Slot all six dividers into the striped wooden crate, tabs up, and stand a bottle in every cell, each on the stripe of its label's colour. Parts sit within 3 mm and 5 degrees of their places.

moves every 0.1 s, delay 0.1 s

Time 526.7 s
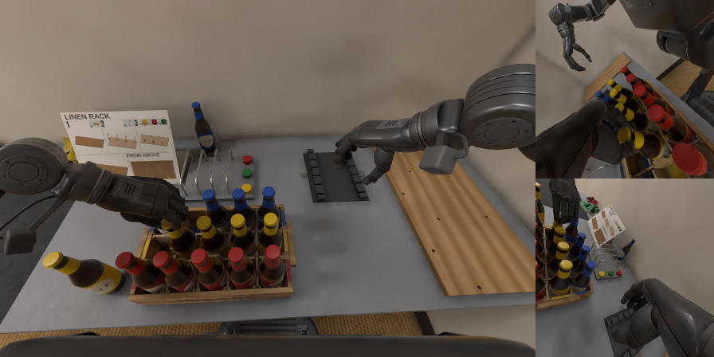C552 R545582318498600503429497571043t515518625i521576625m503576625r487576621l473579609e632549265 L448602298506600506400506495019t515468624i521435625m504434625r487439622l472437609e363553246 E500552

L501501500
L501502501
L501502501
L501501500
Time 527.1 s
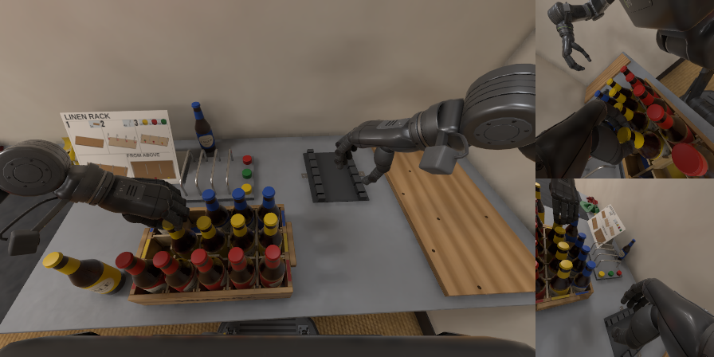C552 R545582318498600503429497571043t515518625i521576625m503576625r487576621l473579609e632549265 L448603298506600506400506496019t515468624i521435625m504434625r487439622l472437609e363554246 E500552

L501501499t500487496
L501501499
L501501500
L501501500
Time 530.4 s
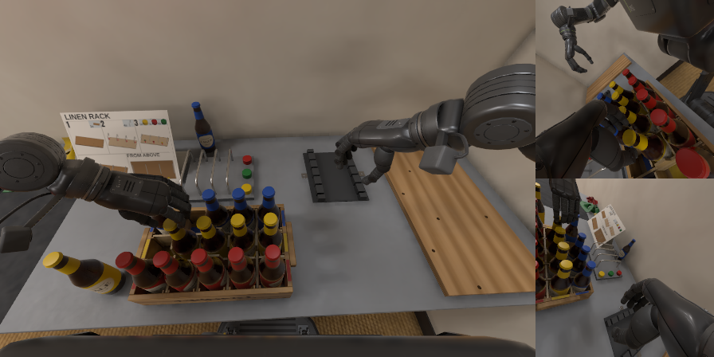C552 R545582318498600503429497571043t515518625i521576625m503576625r487576621l473579609e632549265 L449598298506600506400506496041t515481624i521426625m503425625r487425622l472423609e363553247 E500552

L499476509500497500500
L499479517500493500500
L499485528499488500500
L499489538498485499500
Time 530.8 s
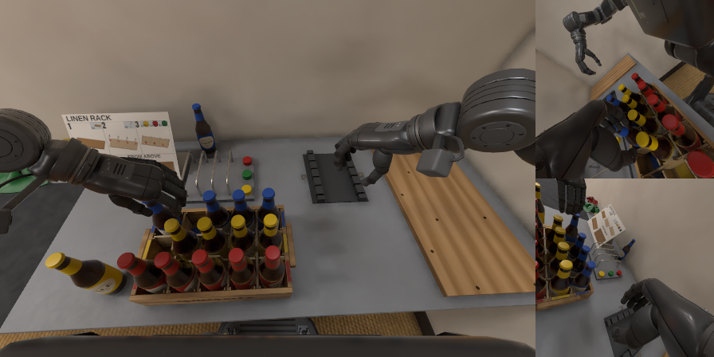C552 R545583318498600503429497571043t515518625i521576625m503576625r487576621l473579609e632550265 L448591300505600506400506493041t515481624i521426625m503425625r487425622l472423609e364553249 E500552

L498492543498482499500
L497494545499482500500e506501523
L497495546499481500500
L497495545499481500500
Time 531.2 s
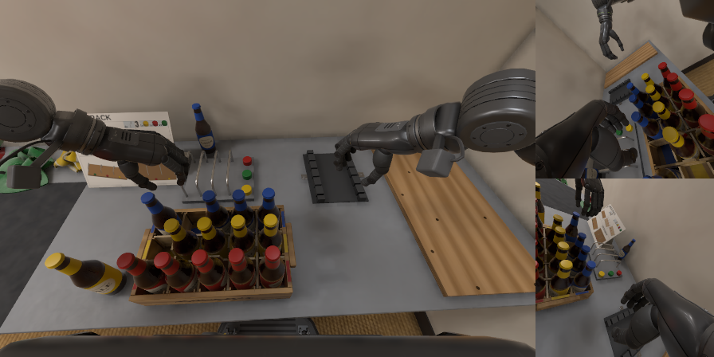C552 R545583318498600503429497571043t515518625i521576625m503576625r487576621l473579609e632550265 L447587317505600505405506469041t515481624i521426625m503425625r487425622l472423609e366555258 E500552

L497496545499481500500
L497495544500482500500
L497496544500482500500e510498524
L496497544499482500500
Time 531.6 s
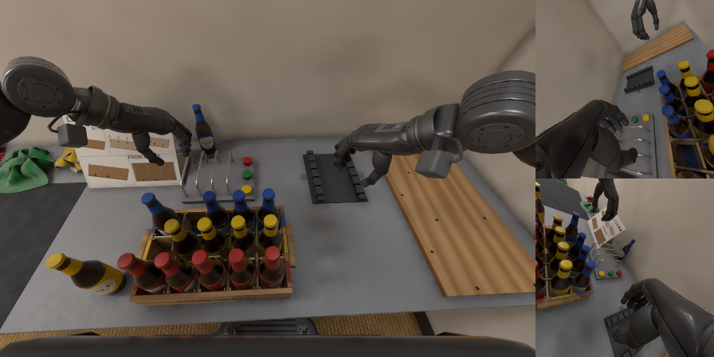C552 R545584318498600502429497571043t515518625i521576625m503576625r487576621l473579609e632550265 L446586335504600504416506446041t515481624i521426625m503425625r487425622l472423609e370556268 E500552

L495497547499481500500
L496497550500482500500i500499500m501499500r500499500
L496500552501482500500
L496502553501482500500
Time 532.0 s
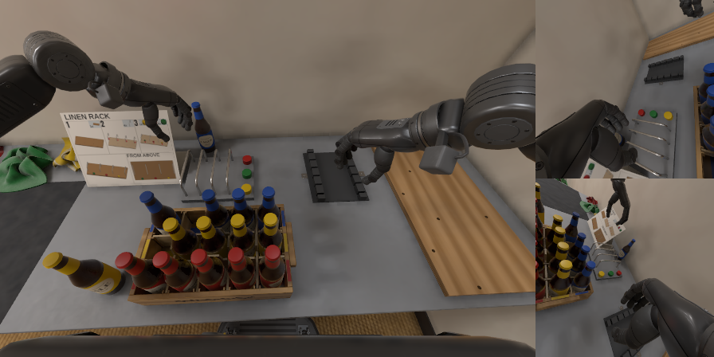C552 R545582318498600503429497571043t515518625i521576625m503576625r487576621l473579609e632549265 L444583354503600503432505427041t515481624i521425625m504425625r487425622l472423609e375554279 E500552

L495503553501482500500
L495503553501482500500t500501500l500499500e524497528
L495504553501482501500
L495504553501482501500
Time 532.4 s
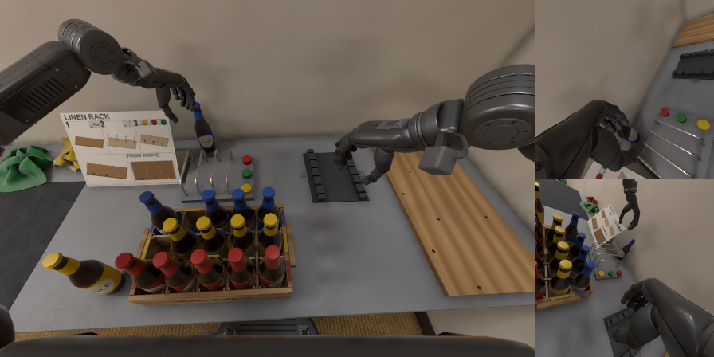C552 R545582318498600502429497571043t515518625i521576625m503576625r487576621l473579609e632549265 L442585375503600504452505413042t515481624i521425625m504425625r487424622l472423609e384554290 E500552

L495504553501482501500
L494504552501482500500i500499500m500499500r500499500l500499500
L495506550501482500500
L495509546501483501500
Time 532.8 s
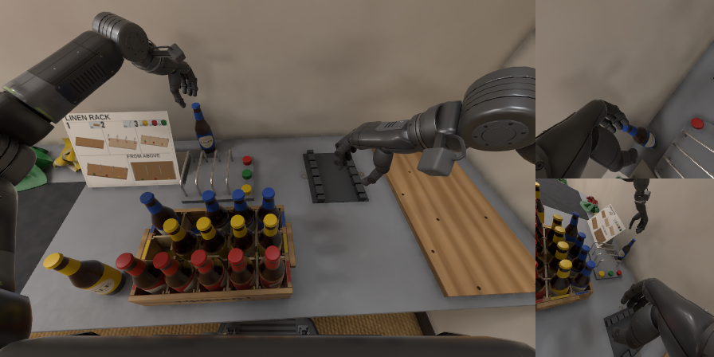C552 R545583318498600502429497571043t515518625i521576625m503576625r487576621l473579609e632549265 L440587396502600504474504403043t515482624i521424625m504424625r487424622l472422609e397553302 E500552

L496512535501487501500
L497516523501493501500
L498520511
L498521503e503508501
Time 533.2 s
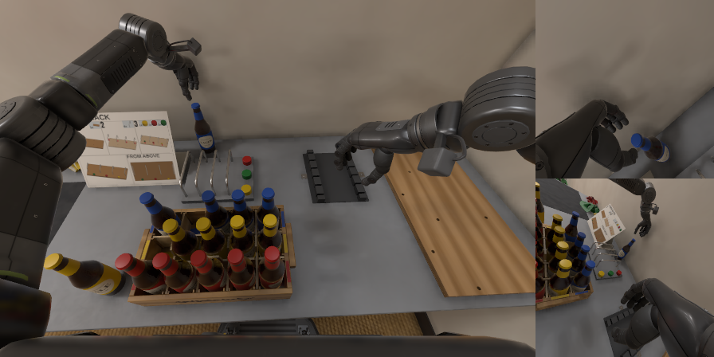C552 R545583318498600502429497571043t515518625i521576625m503576625r487576621l473579609e632549264 L438591411500600504492504400044t515482624i521424625m504424625r487423622l472421609e412553310 E500552

L498518500
L499513499501500500500
L500506499
hold
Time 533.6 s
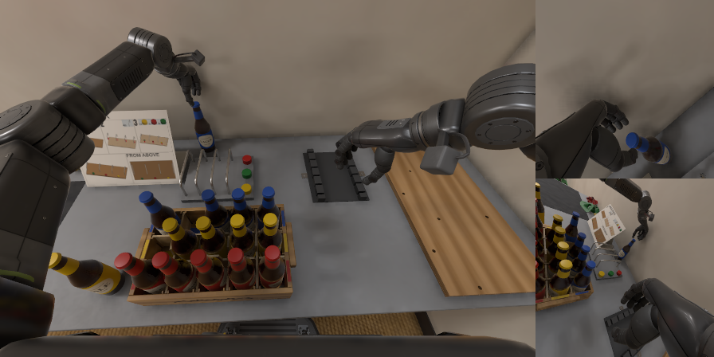C552 R545582318498600502429497571043t515518625i521576625m503576625r487576621l473579609e632549265 L438598412500600505492505400044t515482624i521424625m504424625r487423622l472421609e413555310 E500552

hold
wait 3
L498499498
L498499497
hold
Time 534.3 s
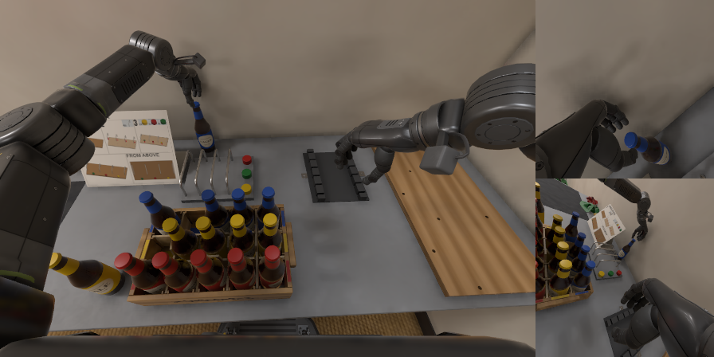C552 R545582318498600502429497571043t515518625i521576625m503576625r487576621l473579609e632549265 L438599412500600505492505400044t515482624i521424625m504424625r487423622l472421609e412556310 E500552

hold
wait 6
L500501499
L500504500
L499507500
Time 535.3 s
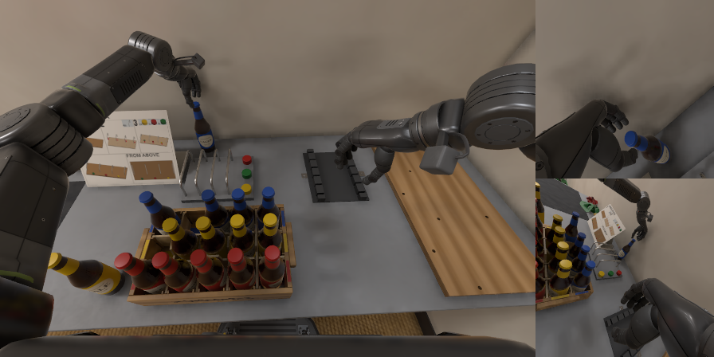C552 R545582318498600502429497571043t515518625i521576625m503576625r487576621l473579609e632549265 L438599412500600505492505400044t515482624i521424625m504424625r487423622l472421609e412556310 E500552

L499509499
L498510498
L498510499
L498508499
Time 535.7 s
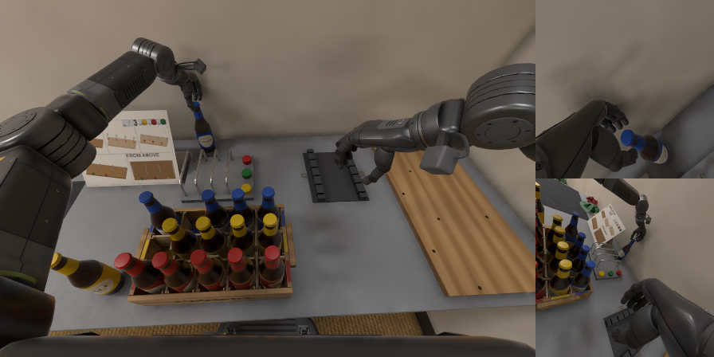C552 R545582318498600502429497571043t515518625i521576625m503576625r487576621l473579609e632549265 L438603412500600505492505400044t515482624i521424625m504424625r487423622l472421609e412558309 E500552

L500505499
L500502499
hold
hold
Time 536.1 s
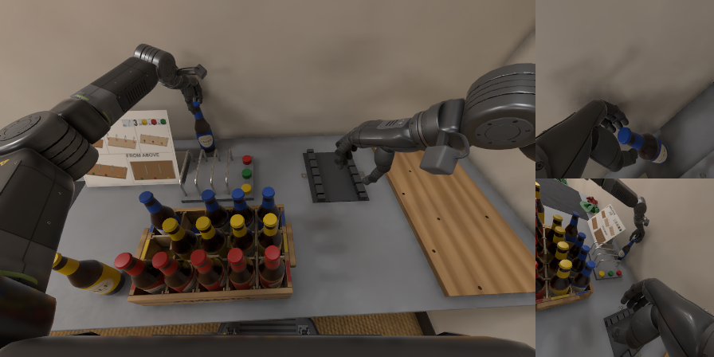C552 R545582318498600502429497571043t515518625i521576625m503576625r487576621l473579609e632549265 L438605412500600505492505400044t515482624i521424625m504424625r487423622l472421609e412559309 E500552

hold
L499500498t500497500i500504500m500504500r500504500l500504500
Lt500496500i500502500m500501500r500505500l500505500
L499500498t500498500m500501500r500502500l500502500
Lt500496500i500504500m500505500r500505500l500505500
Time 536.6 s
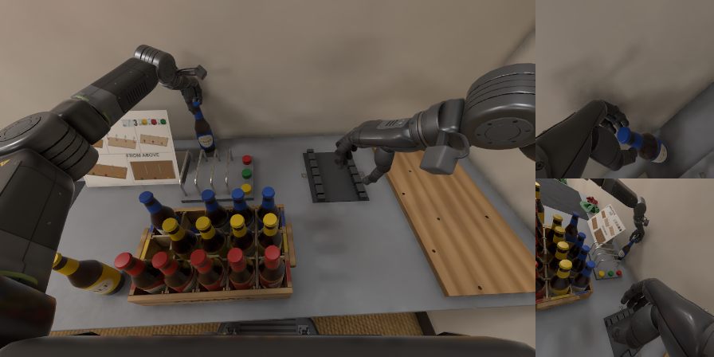C552 R545582318498600502429497571043t515518625i521576625m503576625r487576621l473579609e632549265 L438606412500600505492505400039t515480624i521426625m504426625r487427622l472425609e412559309 E500552

Lt500496500m500505500r500506500l501505500
hold
Lt500496500i500504500m500505500r500506500l500505500
Lt500496500i500504500r500506500l500505500
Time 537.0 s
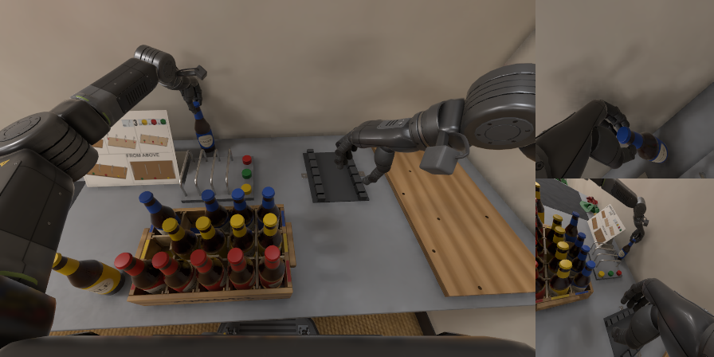C552 R545582318498600502429497571043t515518625i521576625m503576625r487576621l473579609e632549265 L438606412500600505492505400031t515476624i521430625m504430625r487433622l473430609e412559309 E500552

Lt500496500m500505500r500506500l500505500
Lt500496500i500504500m500499500r500506500l500505500
Lt500496500i500504500r500506500l500505500
Lt500496500i500504500r500506500l500505500
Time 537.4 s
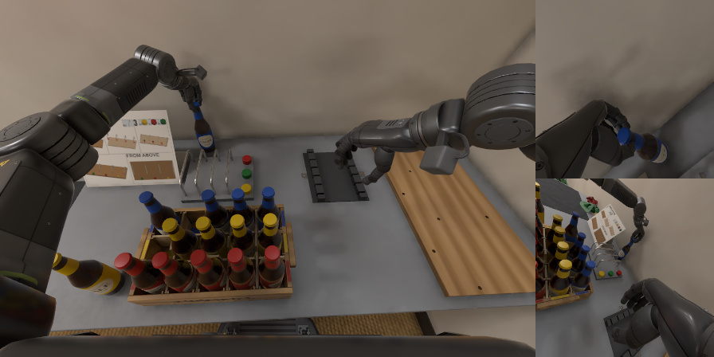C552 R545582318498600502429497571043t515518625i521576625m503576625r487576621l473579609e632549265 L438606412500600505492505400023t515472624i521434625m504433625r487440622l472436609e412559309 E500552

Lt500498500i500501500m500501500r500498500l500499500
Lt500493498i500504499m500503499l500498500
Lt501488496i500507498m500505499
Lt501486495i499509497
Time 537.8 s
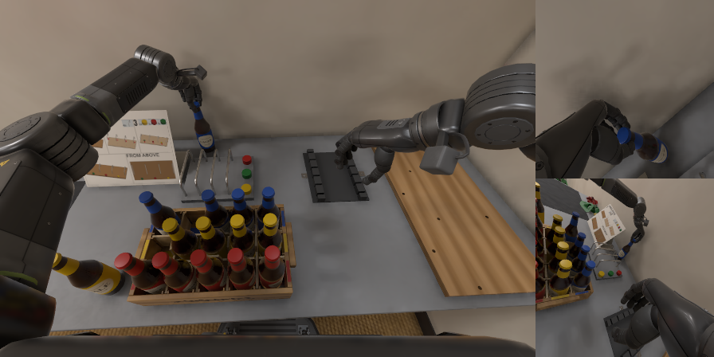C552 R545582318498600502429497571043t515518625i521576625m503576625r487576621l473579609e632549265 L438606412500600505492505400021t515469624i521434626m504433625r487440622l472437609e412559309 E500552

Lt501489497m500505499
Lt501490498i499508498r500501500l500501500
hold
Lt501490497
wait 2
L499496499
L499492498
L500485498
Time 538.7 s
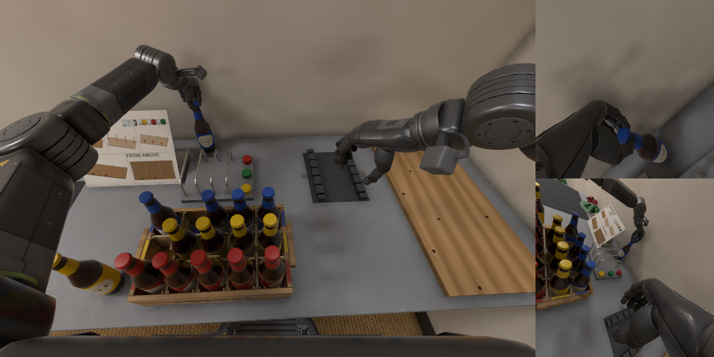C552 R545582318498600502429497571043t515518625i521576625m503576625r487576621l473579609e632549264 L438606412500600505492505400020t515469624i521435625m504434625r487440622l472438609e412559309 E500552

L500477498t501487497i500508498
L501469498t501486496i500509498
L501463497t501484495i500510497m500505498
L501462496
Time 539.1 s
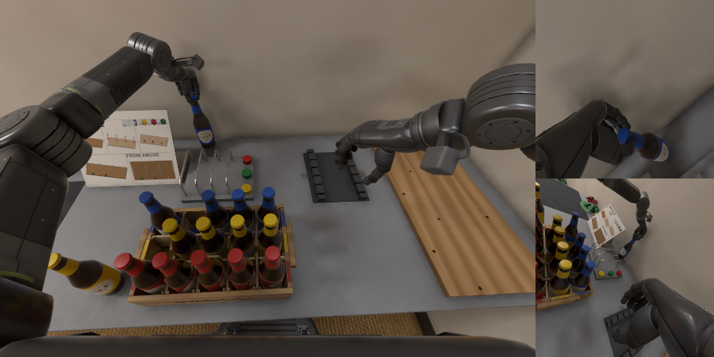C552 R545582317498600502429497571043t515518625i521576625m503576625r487576621l473579609e632549264 L438599411500600505492505400020t515469624i521435626m504434626r487440622l472438609e411556309 E500552

L501462496t502484495i499511497m500506498r500501500l500501500e501480501
L500464496
L500464496
L501466494
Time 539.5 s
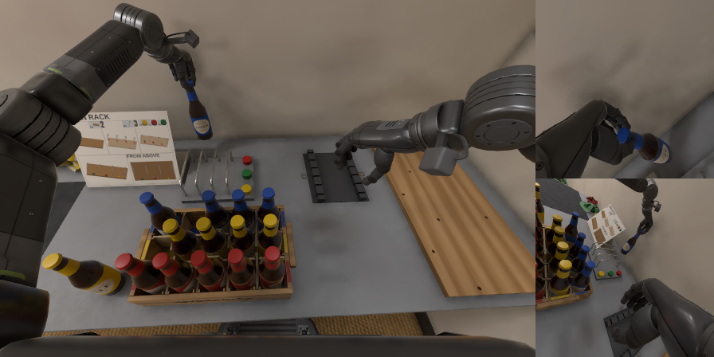C552 R545583318498600502429497571043t515518625i521576625m503576625r487576621l473579609e632549264 L438585410500600505492505400019t515468624i521435626m504434625r487441622l472439609e411550309 E500552

L502468491
L502471487500503500500
L502477483500507500500
L502483479500510500500
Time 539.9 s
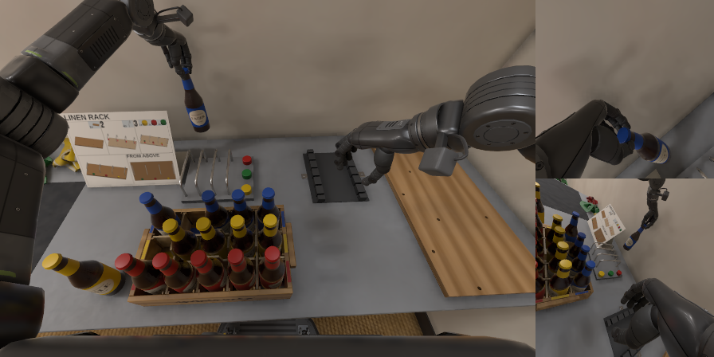C552 R545583318498600502429497571043t515518625i521576625m503576625r487576621l473579609e632549264 L439574407500600505490505401019t515469624i521435626m504434625r487441622l472439609e409545308 E500552

L503488477500512500500
L503492475500513500500e479500487
L504494473500513499500
L504494472499513499500
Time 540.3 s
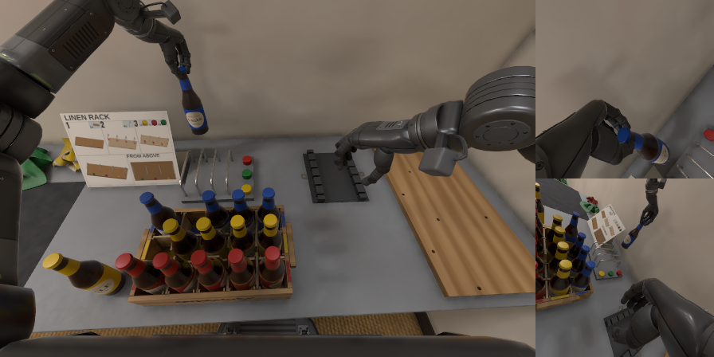C552 R545583318498600502429497571043t515518625i521576625m503576625r487576621l473579609e632550264 L440571398501600506474506404019t515469624i521435626m504434625r487441622l472439609e402545304 E500552

L504494471499513500500
L503493471500513500500
L503494471500513500500
L503495472500513500500
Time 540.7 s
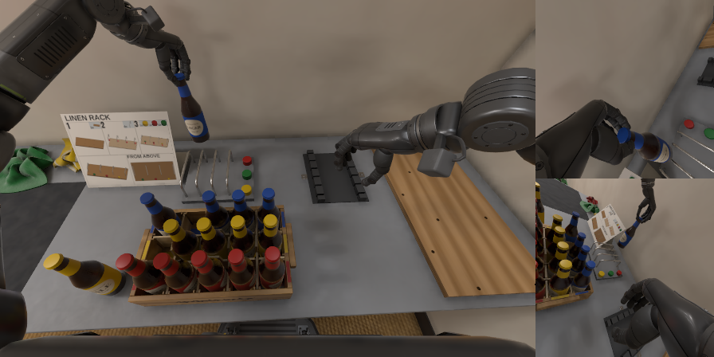C552 R545583318498600502429497571043t515518625i521576625m503576625r487576621l473579609e632550264 L442569387502600505457506410019t515469624i521435626m504434625r487441622l472439609e394547299 E500552

L504496472499513500500
L504494472499513499500
L504494472499513499500
L505494471500513500500
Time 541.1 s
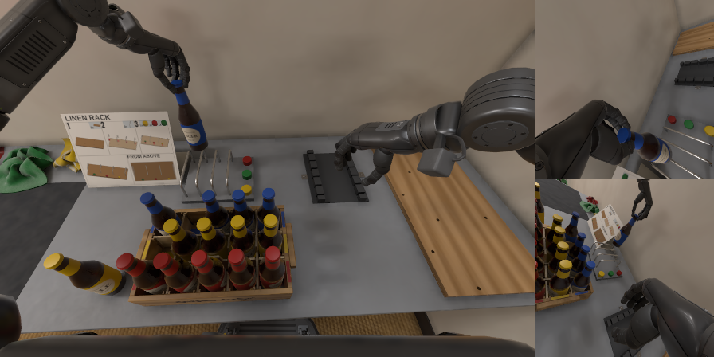C552 R545583318498600502429497571043t515518625i521576625m503576625r487576621l473579609e632550264 L443569377503600504442505419019t515469624i521435626m504434625r487441622l472439609e389549295 E500552

L505494471500513500500e489500489
L504494472500512500500
L503495473500513500500
L503496473499513500500
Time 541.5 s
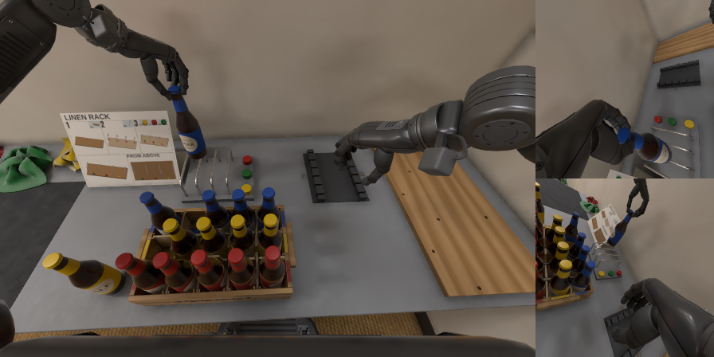C552 R545583318498600502429497571043t515518625i521576625m503576625r487576621l473579609e632549265 L445567366503600504429505430019t515469624i521435626m504434625r487441622l472439609e384549290 E500552

L503496473499513500500
L503495473500513500500
L503495473500513500500
L503496471500513500500
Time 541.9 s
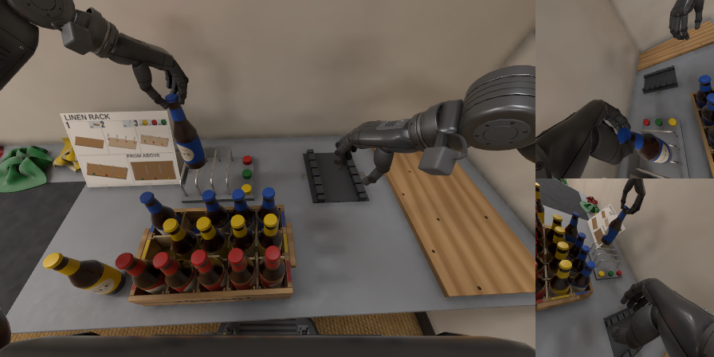C552 R545583318498600502429497571043t515518625i521576625m503576625r487576621l473579609e632549265 L446566356504600504417505444019t515469624i521435626m504434625r487441622l472439609e381550286 E500552

L503496470499513500500e492501489
L502496471499513499500
L502497472499513500500
L501499472500513500500
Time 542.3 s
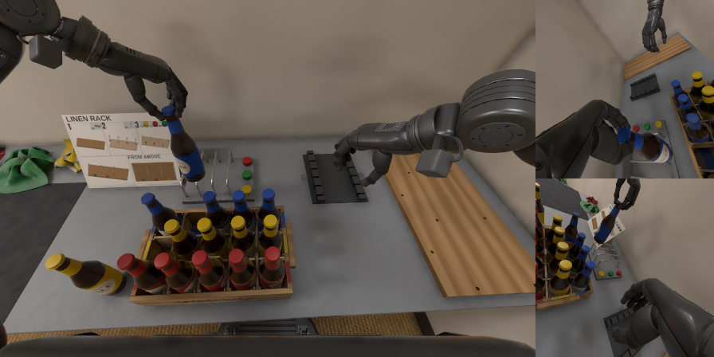C552 R545584318498600502429497571043t515518625i521576625m503576625r487576621l473579609e632550265 L447567345505600502409505460019t515469624i521435626m504434625r487441622l472439609e378552283 E500552

L501497472500513500500
L501497472500513500500
L501497470500513500500t500484495i499512496m501506498
L499498464502512500500
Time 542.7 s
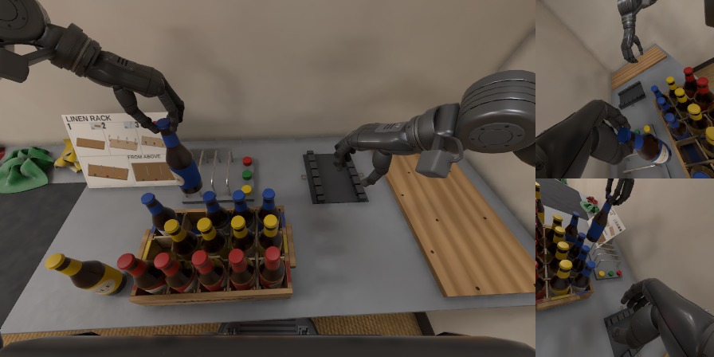C552 R545584318498600502429497571043t515518625i521576625m503576625r487576621l473579609e632550265 L448567335505600502403505475019t515468624i521435626m504434625r487441622l472439609e375553279 E500552

L498499458503512499500e485498474
L498500459503511499500
L498502466503509499500
L499505479
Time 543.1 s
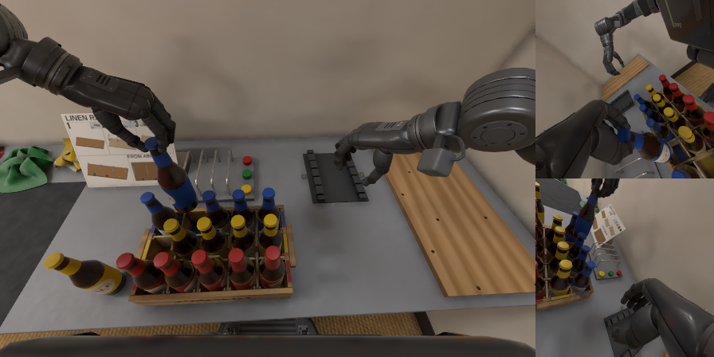C552 R545583318498600502429497571043t515518625i521576625m503576625r487576621l473579609e632550265 L447567319506600505400506492019t514469624i521436625m504434626r487441622l472439609e370552270 E500552

L500509490500502500500
L501508498
L501505500t503484495
L500501500
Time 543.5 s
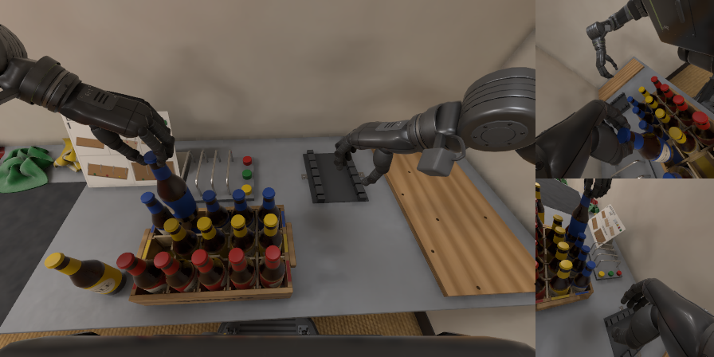C552 R545583318498600503429497571043t515518625i521576625m503576625r487576621l473579609e632550265 L447571315506600506400507496019t514469624i521436625m504434626r487441622l472439609e368553266 E500552

L500499499
hold
hold
hold
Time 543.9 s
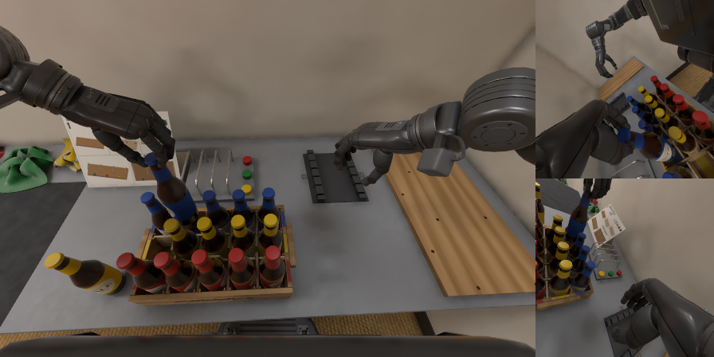C552 R545583318498600502429497571043t515518625i521576625m503576625r487576621l473579609e632550265 L447572315506600506400507495019t515469624i521436625m504434626r487441622l472439609e368554265 E500552

hold
hold
L501498500
hold
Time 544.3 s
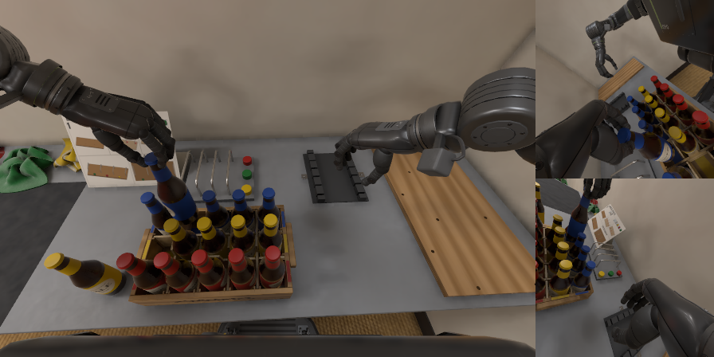C552 R545583318498600502429497571043t515518625i521576625m503576625r487576621l473579609e632550265 L447572315506600506400507495019t515469624i521436625m504434626r487441622l472439609e368553265 E500552

L501498500
hold
hold
hold
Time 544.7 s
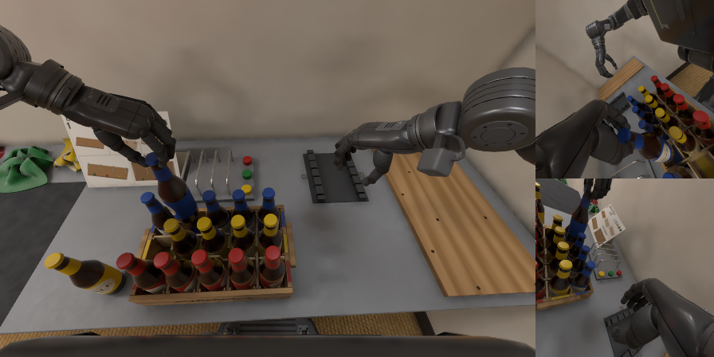C552 R545583318498600502429497571043t515518625i521576625m503576625r487576621l473579609e632550265 L447572315506600506400507495019t515469624i521436625m504434626r487441622l472439609e368554265 E500552

hold
hold
hold
hold
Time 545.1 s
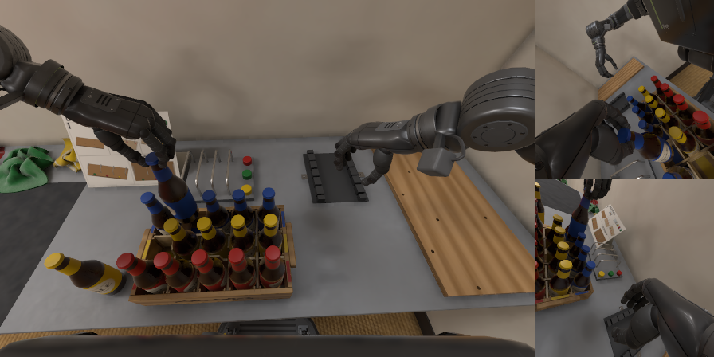C552 R545583318498600502429497571043t515518625i521576625m503576625r487576621l473579609e632550265 L447572315506600506400507495019t515469624i521436625m504434626r487441622l472439609e368554266 E500552

L501499500501500500500
L501501500
L501503499
L501505499
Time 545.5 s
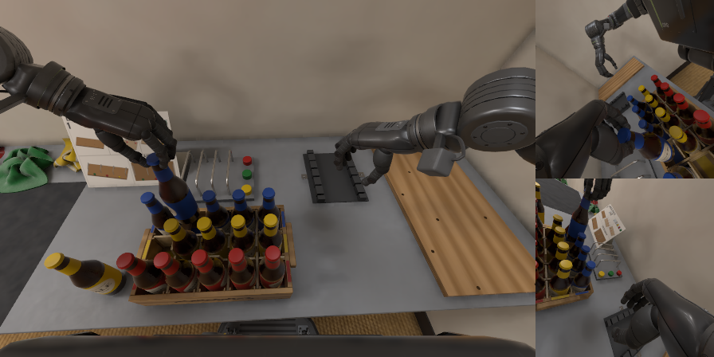C552 R545583318498600502429497571043t515518625i521576625m503576625r487576621l473579609e632550265 L447572316506600506400506496019t515469624i521436625m504434626r487441622l472439609e368554265 E500552

L500506499
L500506499
L501505500
L501505500501500500500
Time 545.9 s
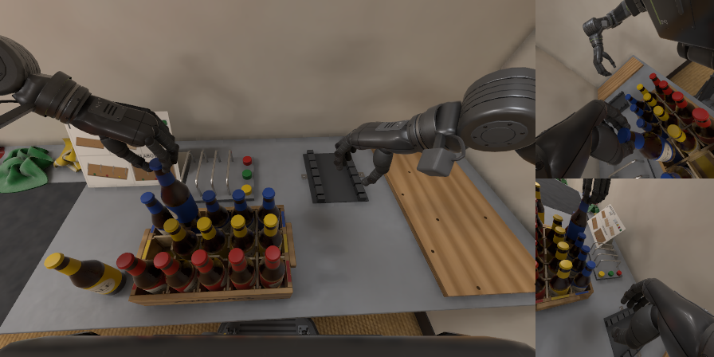C552 R545583318498600502429497571043t515518625i521576625m503576625r487576621l473579609e632550265 L447576315506600506400506495019t515469624i521436625m504434626r487441622l472439609e368554264 E500552

L501505500
L501506500
L501506499
L501506499
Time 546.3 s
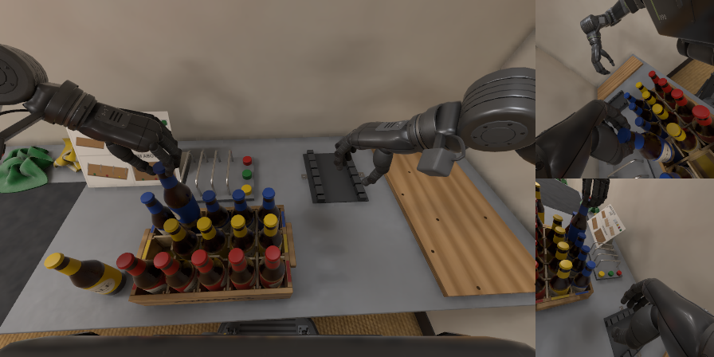C552 R545583318498600502429497571043t515518625i521576625m503576625r487576621l473579609e632550265 L448579316506600507400507496019t515469624i521436625m504434626r487441622l472439609e368555264 E500552

L501505500
L500505500
L500505500501500500500
L501506499
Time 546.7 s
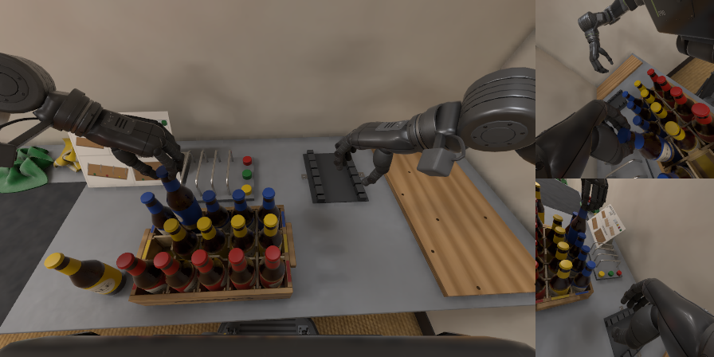C552 R545583318498600502429497571043t515518625i521576625m503576625r487576621l473579609e632550265 L448582316506600507400507496019t515469624i521436625m504434626r487441622l472439609e368556263 E500552

L501505499
L501505499
L500503500
L500502500
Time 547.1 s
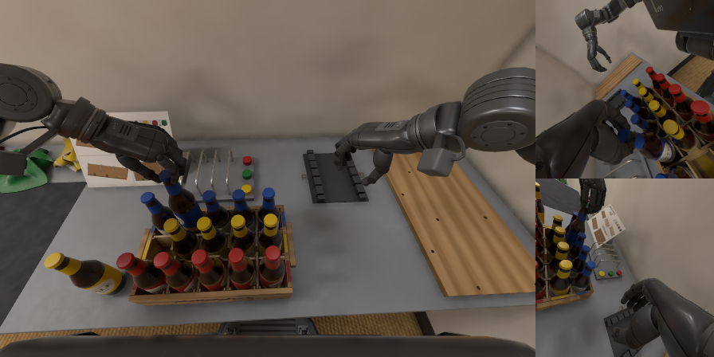C552 R545583318498600502429497571043t515518625i521576625m503576625r487576621l473579609e632550265 L448585316506600508400507496019t515469624i521436625m504434626r487441622l472439609e367557262 E500552

hold
hold
hold
hold
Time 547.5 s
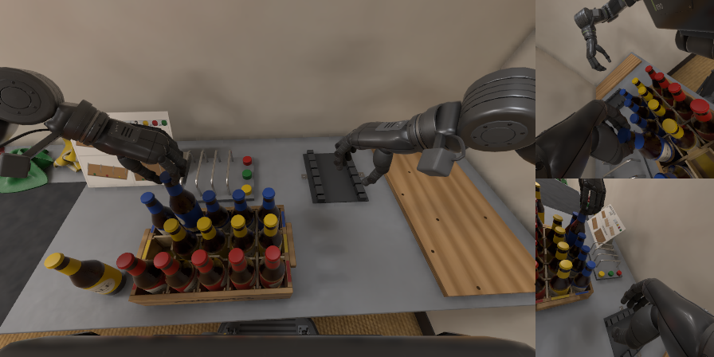C552 R545583318498600502429497571043t515518625i521576625m503576625r487576621l473579609e632550265 L448586316506600508400507495019t515469624i521436625m504434626r487441622l472439609e367557262 E500552

hold
hold
hold
hold
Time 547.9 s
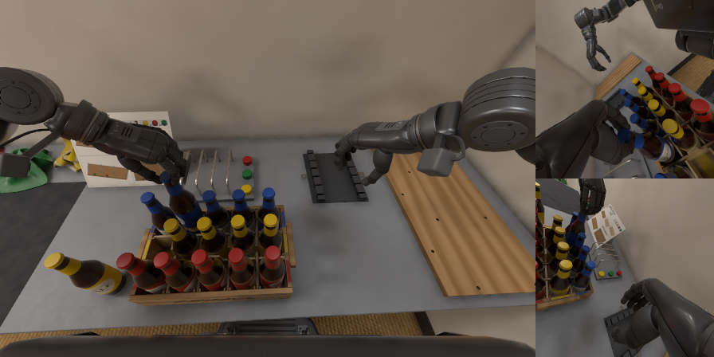C552 R545583318498600502429497571043t515518625i521576625m503576625r487576621l473579609e632550265 L448586316506600508400507495019t515469624i521436625m504434626r487441622l472439609e367557262 E500552

L500498500
L499498500
hold
L499498500
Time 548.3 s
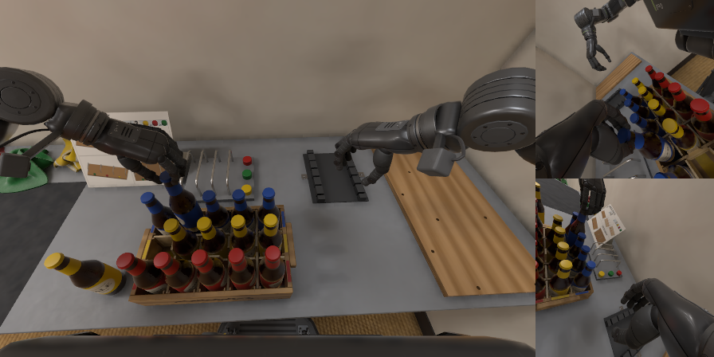C552 R545583318498600502429497571043t515518625i521576625m503576625r487576621l473579609e632550265 L448586316506599508400507496019t515469624i521436625m504434626r487441622l472439609e367557262 E500552

L500498500
hold
Lt501485495m500507497
hold
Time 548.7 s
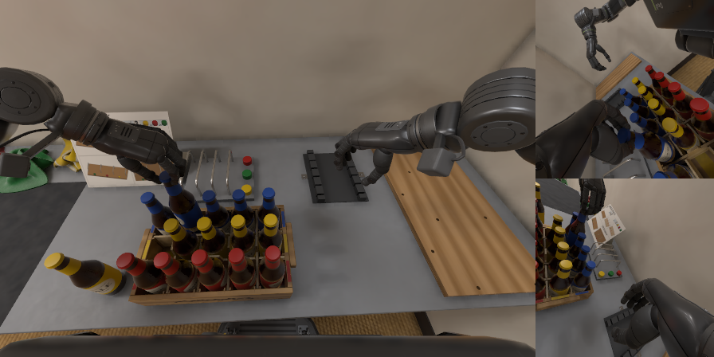C552 R545583318498600502429497571043t515518625i521576625m503576625r487576621l473579609e632550265 L447586316506600508400507495019t515469624i521436625m504434626r487441622l472439609e367557262 E500552

hold
hold
hold
hold
